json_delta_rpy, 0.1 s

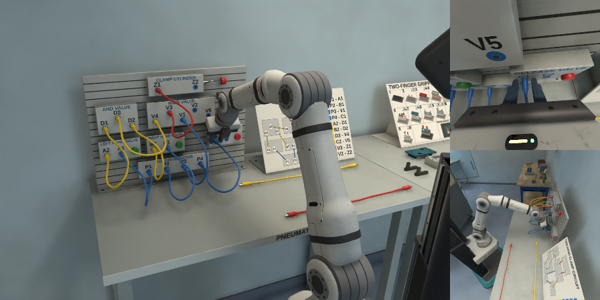R 478 -529 152, 37 -51 -78, -81 -59 0, 27. Base. Camera 149 679 606, 22 -90 -37, -97 -24 0

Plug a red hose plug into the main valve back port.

{"arm": {"position": {"x": -6.3, "y": 5.4, "z": 7.4}, "rotation": {"roll": 0.5, "pitch": 0.5, "yaw": 1.5}}}
